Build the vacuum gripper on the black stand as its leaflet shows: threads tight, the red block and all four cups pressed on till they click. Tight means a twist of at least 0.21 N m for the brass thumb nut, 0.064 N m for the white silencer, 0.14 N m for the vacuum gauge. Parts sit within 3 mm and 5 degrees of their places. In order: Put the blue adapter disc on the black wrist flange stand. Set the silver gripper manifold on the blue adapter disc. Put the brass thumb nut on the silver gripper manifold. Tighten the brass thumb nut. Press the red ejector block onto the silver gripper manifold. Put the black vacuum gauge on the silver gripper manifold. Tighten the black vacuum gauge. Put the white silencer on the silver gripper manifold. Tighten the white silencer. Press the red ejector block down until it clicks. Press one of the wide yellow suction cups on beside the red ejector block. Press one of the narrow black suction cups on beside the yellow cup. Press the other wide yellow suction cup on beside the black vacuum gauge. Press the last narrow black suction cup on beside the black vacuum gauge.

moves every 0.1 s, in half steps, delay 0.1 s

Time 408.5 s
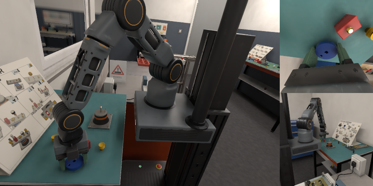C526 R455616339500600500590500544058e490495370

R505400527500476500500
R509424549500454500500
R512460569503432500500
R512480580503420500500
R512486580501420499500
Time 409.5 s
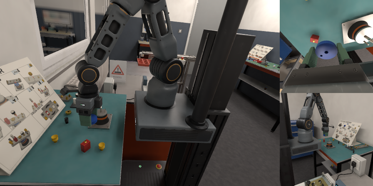C526 R460596374500600500492500600058e504476395

R514486582500420500500
R512486580501420501500
R512486580501420501500
R514488579503422500500
R512492575503428500500
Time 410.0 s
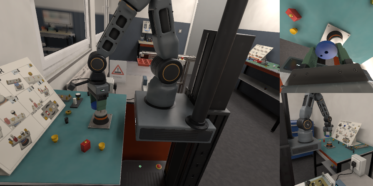C526 R464592395500600499428500569058e512472405

R509508552501450499500
R504524528501472499500
R500530511
R500522503
R500512500
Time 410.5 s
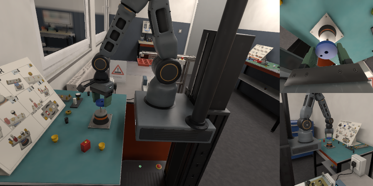C526 R465596402500600500413500549058e509473407

hold
hold
hold
R494502500
R490504499
R493508499
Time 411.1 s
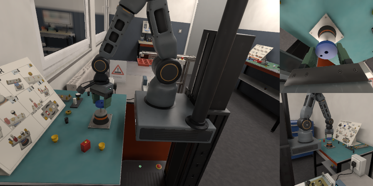C526 R464598402500600500413500549058e506474406

R496510499
R497516500
R499522501
R500528500
R500530500
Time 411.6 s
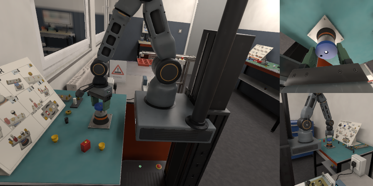C526 R463603402500600500413500549058e501476406

R500530500
R500526500
R500516500
hold
hold
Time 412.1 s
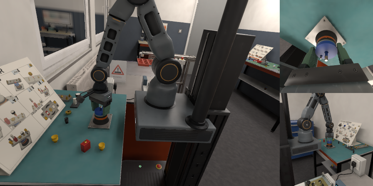C526 R463608402500600500413500549058e495479405

R500502500500500500511
hold
hold
hold
hold
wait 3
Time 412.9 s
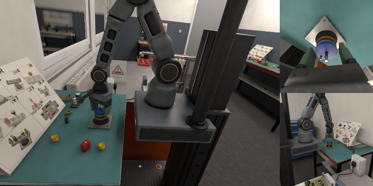C526 R463608402500600500413500549069e495479405

R500470500
R494440503499502501500
R468428522499514501500
R433434542500528500500
R404452555501538499500
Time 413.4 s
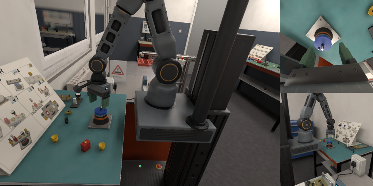C526 R459597405499600499416500555069e504475407

R392468563501544499500
R387476567500546500500
R385476570500548500500
R386478569500548500500
R386478566501546501500
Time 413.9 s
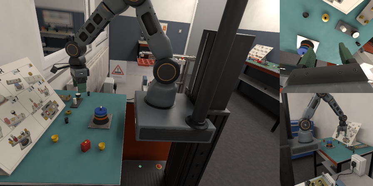C526 R427588423501600499448501586069e491482415

R385478567501546501500
R387478567501546501500
R387478567500546500500
R387480567500546500500
R397490560501542501500
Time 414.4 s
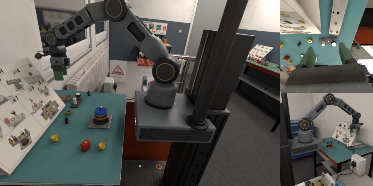C526 R400582439501600499484501599069e477494421

R407500552501538501500
R435532537500526503500
R467572518500514503500
R489600506
R496606499
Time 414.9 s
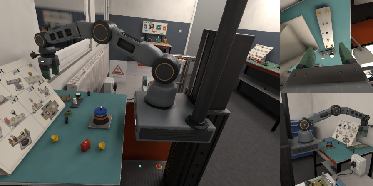C526 R383594449500600500509500600069e462521428

R499598499
R499576499
R500546500
R500520500
hold
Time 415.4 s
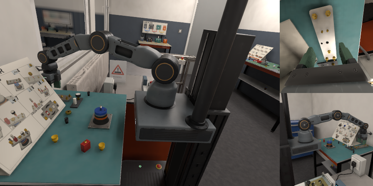C526 R383611449500600500508500600069e460530428

hold
hold
hold
R499498499
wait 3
R501518501
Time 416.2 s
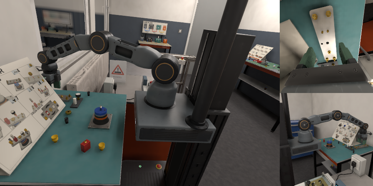C526 R383610449500600500508500600069e460530428

R503536503
R504546504
R502542504500502500495
R500536503
R500530500
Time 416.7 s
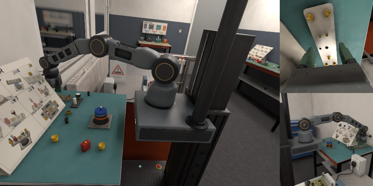C526 R384620449500600500509500600069e459536429

R500518500
hold
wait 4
R500500500500500500460
R500500500500500500460
R500500500500500500460
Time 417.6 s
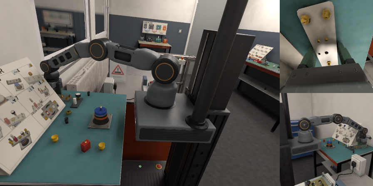C526 R384623449500600500509500600064e458538429

hold
R500500500500500500460
R500500500500500500490
R500500500500500500490
R500500500500500500490
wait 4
R500472500
R501442499
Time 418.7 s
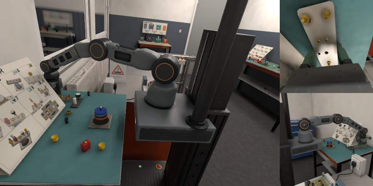C526 R384623449500600500509500600056e458536429

R500402500
R501382499
R500370500
R500368500
R500368500
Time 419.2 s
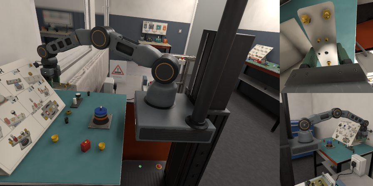C526 R384596449500600500509500600056e463520428

R501368499
R501370499
R506372497500498500500
R526388486500484500500
R549412472500470500500
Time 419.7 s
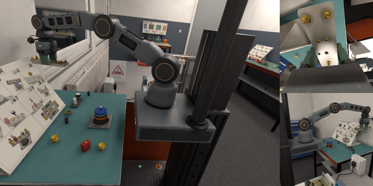C526 R384566449500600500508500600056e466512427

R569458458500458500500
R582506451501452499500
R589538446500446497500
R593544445499442499500
R599548442499440499500
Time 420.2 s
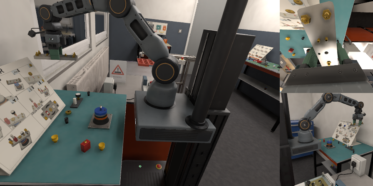C526 R404560437500600500466500594056e486486419

R601550439500440500500
R600550440501440499500
R600552440501440499500
R599550442499440499500
R599548442499440499500
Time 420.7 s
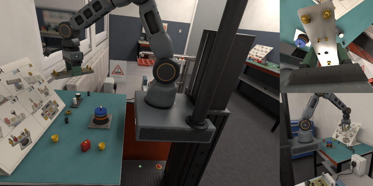C526 R431574422499600500421499561056e502476413

R599548442499440499500
R600550440501440499500
R596552442501442499500
R588550448499446499500
R568548460499458499500
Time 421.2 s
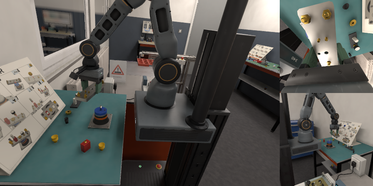C526 R456587407500600500401500512056e512472408

R540542478500476500500
R514534491
R501524499499498499500
R500512500
R499504501
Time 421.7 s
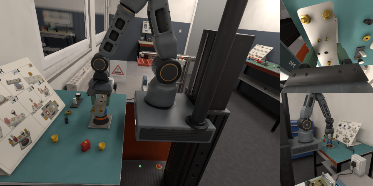C526 R464597402500600500400500495056e507474407

hold
hold
hold
R499502499
R499508499
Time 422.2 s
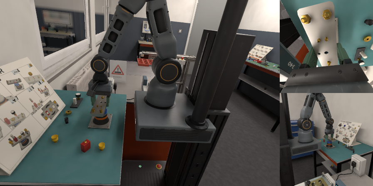C526 R464598402500600500400500495056e506474407

R499516499
R500522500
R500526500
R500526500
R500516500
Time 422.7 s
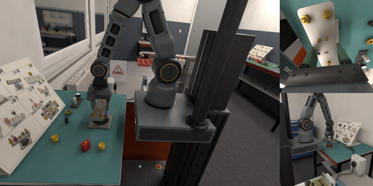C526 R463604402500600500400500495056e499477406

hold
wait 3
R500500500500500500510
hold
hold
hold
